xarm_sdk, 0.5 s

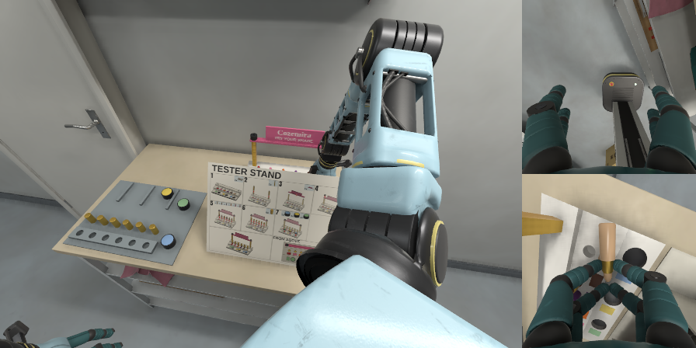R 274 -609 82, 10 -11 -99, -77 62 -14, 11, tips 19 -15 131, 19 12 131, -19 7 129, -19 -7 129. L 383 149 119, 0 0 -100, 0 -100 0, 112, tips 19 66 131, 19 -66 131, -19 -66 131, -19 66 131. Base. Head -50 45. Camera 105 -65 665, 45 -55 -70, -77 -64 0
right.set_servo_cartesian([274.4, -608.9, 81.9, -171.7, -1.2, -128.7])
right.set_gripper_position(80)
right.move_thumb(18.5, -14.9, 130.9)
right.move_index(18.6, 11.8, 130.7)
right.move_middle(-18.6, 7.1, 129.0)
right.move_ring(-18.6, -7.0, 128.9)
left.set_servo_cartesian([383.2, 149.1, 119.2, -180.0, 0.1, 0.0])
left.set_gripper_position(850)
left.move_thumb(18.6, 66.1, 131.0)
left.move_index(18.6, -66.1, 131.0)
left.move_middle(-18.6, -66.1, 131.0)
left.move_ring(-18.6, 66.2, 131.0)
base.move(0.0, 0.0, 0.0)
head.move(-50.4, 44.6)

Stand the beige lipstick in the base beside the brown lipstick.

right.set_servo_cartesian([270.1, -609.3, 104.3, -174.5, 9.0, -132.4])
right.set_gripper_position(0)
right.move_thumb(18.5, -11.0, 129.8)
right.move_index(18.6, 5.5, 128.3)
right.move_middle(-18.6, 6.3, 128.9)
right.move_ring(-18.6, -6.1, 128.9)
left.set_servo_cartesian([383.2, 148.9, 119.1, -180.0, 0.1, 0.0])
base.move(0.1, 0.0, 0.0)
